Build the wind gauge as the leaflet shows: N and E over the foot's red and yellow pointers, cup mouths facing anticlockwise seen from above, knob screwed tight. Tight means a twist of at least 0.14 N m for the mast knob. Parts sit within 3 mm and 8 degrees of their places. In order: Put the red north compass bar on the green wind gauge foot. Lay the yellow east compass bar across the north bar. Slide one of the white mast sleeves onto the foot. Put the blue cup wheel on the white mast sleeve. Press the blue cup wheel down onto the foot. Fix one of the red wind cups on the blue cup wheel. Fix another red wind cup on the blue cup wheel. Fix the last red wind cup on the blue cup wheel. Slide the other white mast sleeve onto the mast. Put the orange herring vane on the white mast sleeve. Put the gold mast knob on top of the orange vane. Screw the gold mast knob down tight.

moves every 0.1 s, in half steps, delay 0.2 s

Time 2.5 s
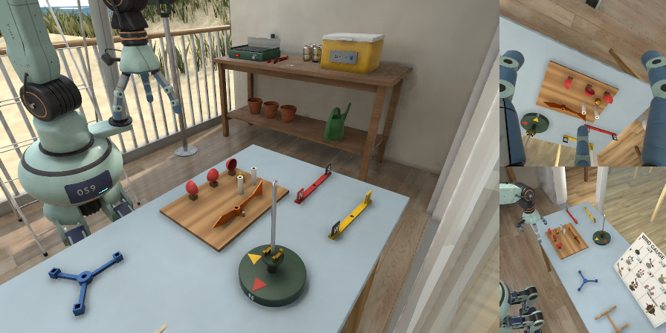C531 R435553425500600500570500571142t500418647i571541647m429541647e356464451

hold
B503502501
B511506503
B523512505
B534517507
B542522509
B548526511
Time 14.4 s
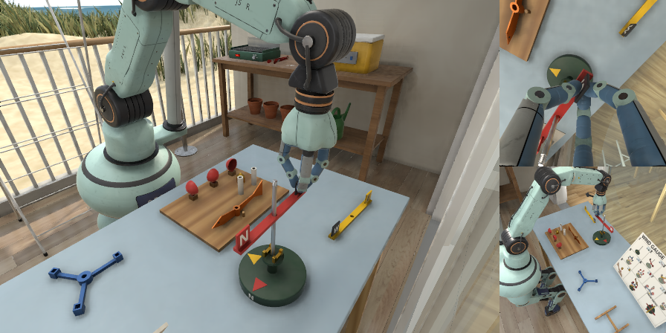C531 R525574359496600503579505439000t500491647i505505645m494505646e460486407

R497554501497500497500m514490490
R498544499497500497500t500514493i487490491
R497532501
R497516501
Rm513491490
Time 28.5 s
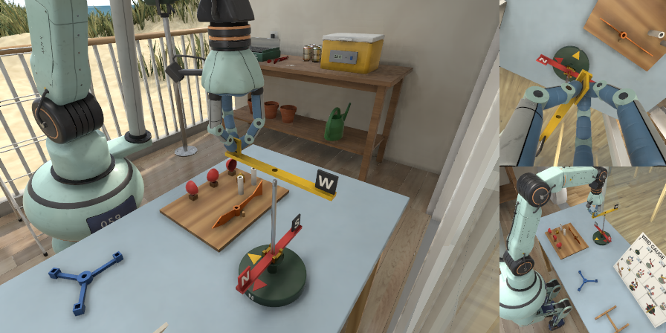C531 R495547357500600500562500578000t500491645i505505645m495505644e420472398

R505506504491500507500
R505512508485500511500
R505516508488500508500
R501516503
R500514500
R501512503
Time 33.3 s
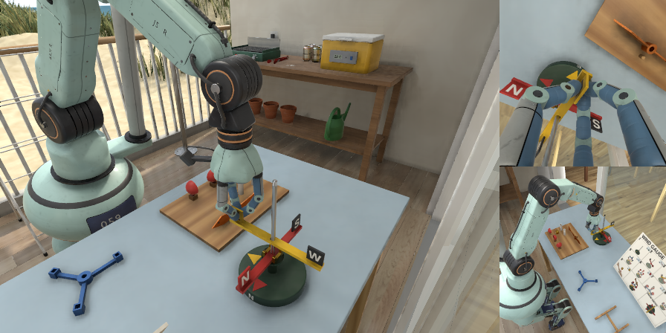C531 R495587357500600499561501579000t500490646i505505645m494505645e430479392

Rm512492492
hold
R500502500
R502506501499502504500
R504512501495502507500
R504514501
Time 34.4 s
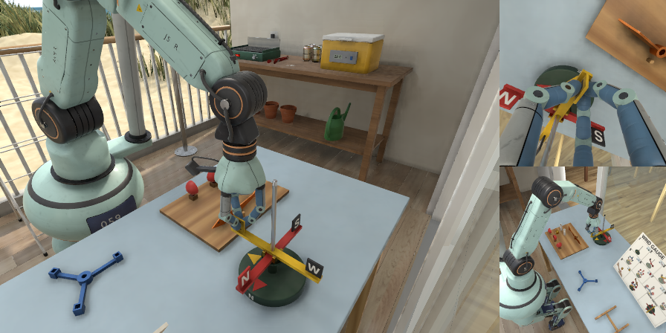C531 R495592357498600496561504579001t500490646i506505645m494505645e433481392

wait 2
Rt500506497i494496496m506496496
Rt500499500i499500500m501500500
Rt500498500i502501500m498501500
Rt500496500i503502500m496502500
Rt500490500i509505500m491505500
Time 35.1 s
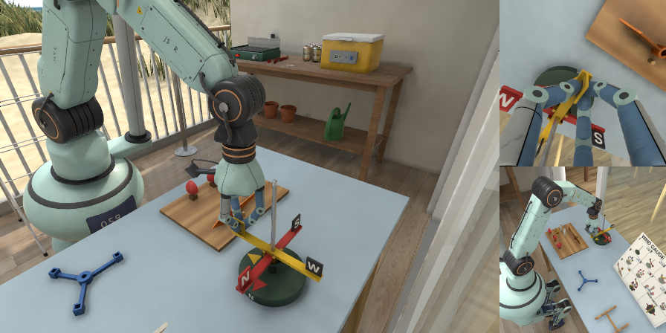C531 R495593357498600496561504579004t500487647i507506646m493506646e433481392

Rt500485500i514507501m486507501
Rt500490500i513506501m488506501
Rm492503501
hold
Rm498501500
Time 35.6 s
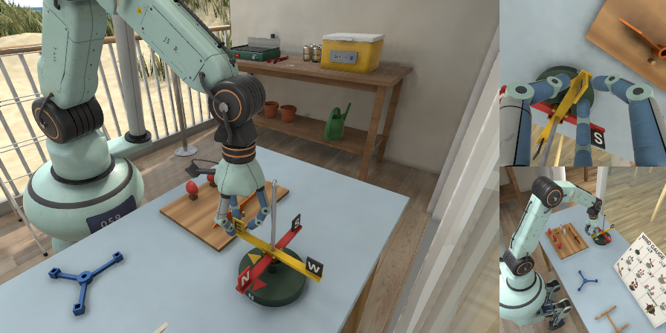C531 R495593357498600496561504579034t500474647i521513647m479513646e433481392

hold
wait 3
R500492500
R500480500
R499472502
R498470506
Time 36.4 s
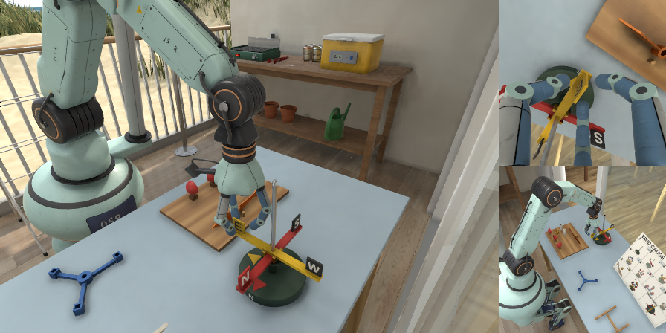C531 R495592357498600496561504579037t500474647i523513647m477513646e432480392

R498474523
R499480549500496500500
R497486576500488500500
R495490599503478499500
R494494611504470500500
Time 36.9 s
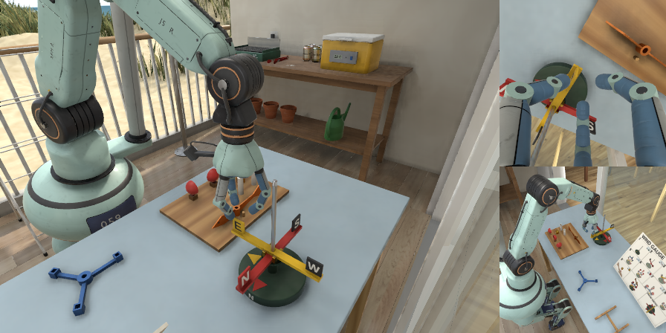C531 R495585365498600496559504580037t500474647i523513647m477513646e427476398

R496498618504468500500
R496504618504470500500
R494506613506470500500
R494512600504474500500
R496520580504484500500
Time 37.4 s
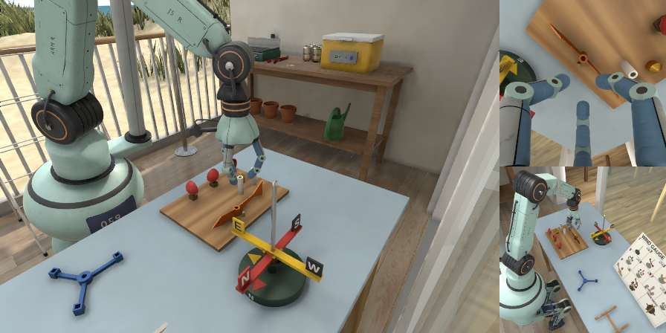C531 R494584396500600498536502593037t500474647i523513647m477513646e423472406

R499526553504492500500
R499530525
R499524508
R500512500500500500500
hold
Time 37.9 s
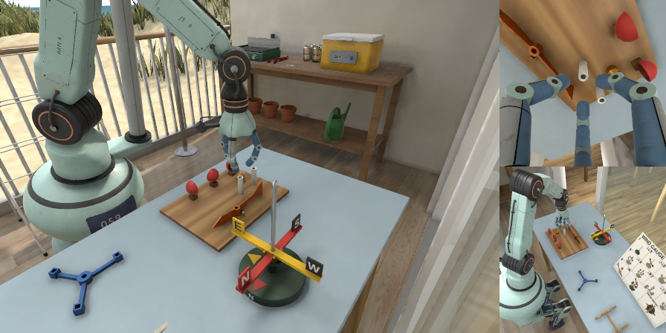C531 R493590412500600500525500597037t500474647i523513647m477513646e426473409

hold
R502512501
R506528502
R506538500
R503540499
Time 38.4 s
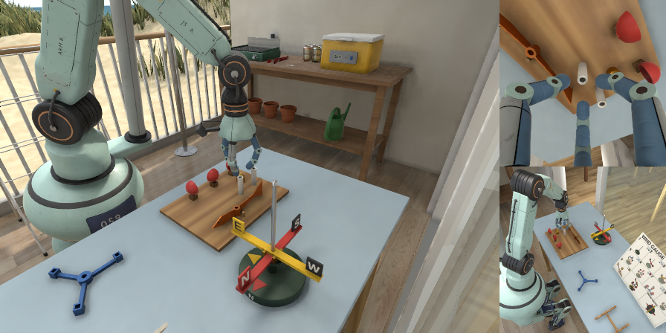C531 R493593412500600500525500597037t500474647i523513647m477513646e428474409

R501534498
R500524500
R500512500
hold
hold
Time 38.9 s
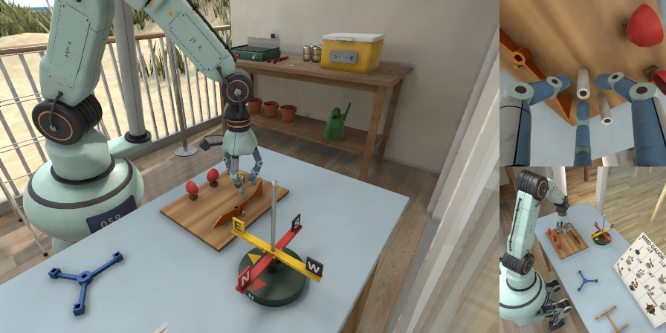C531 R494602411500600500525500597037t500474647i523513647m477513646e433477409

Rt500505500i496497500m504498500
hold
Rt500505500i495497500m504498500
Rt500505500i495497500m504497500
Rt500505500i495497500
Rt500505500i495497500m504497500
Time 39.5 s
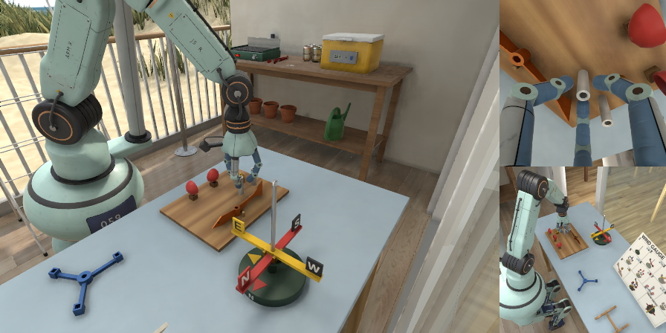C531 R494602411500600500525500597027t500479647i518510647m481511646e433477409

Rt500505500i495497500m504498500
Rt500505500i495497500m504498500
Rt500505500i497498500m504498500
Rt500500499i499500499m504497500
Rt500503499i496497498m501499499
